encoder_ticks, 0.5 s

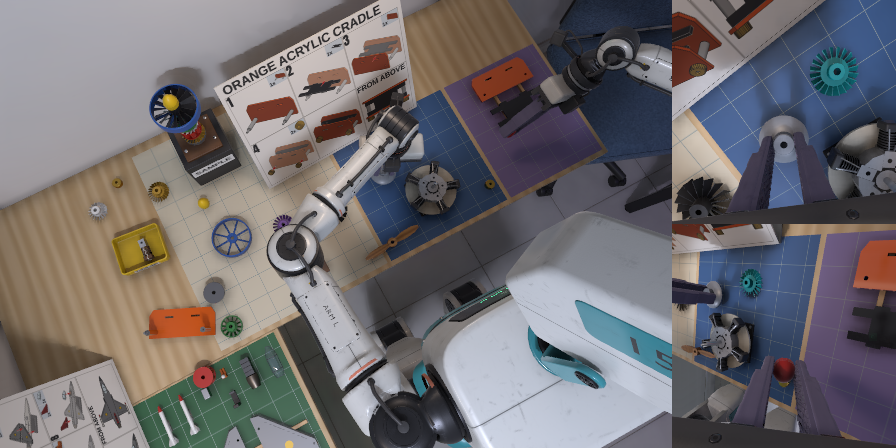R joints 88 74 -96 104 -65 69 -158, 418 -273 126, -1 50 -87, 1 -87 -50, 25. L joints 77 9 -90 76 78 -85 43, 483 -1 39, 0 0 -100, -41 -91 0, 25. Torso joints 373. Base. Camera 228 259 1124, 17 -9 -98, -45 -89 0
3046,2892,959,3235,1308,2834,255,25,2922,2147,1027,2911,2932,1081,2540,25,373,0,0,2048

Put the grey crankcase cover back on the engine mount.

3047,2892,959,3235,1308,2836,256,0,2986,2149,1052,2936,2988,1026,2548,0,372,0,0,2048
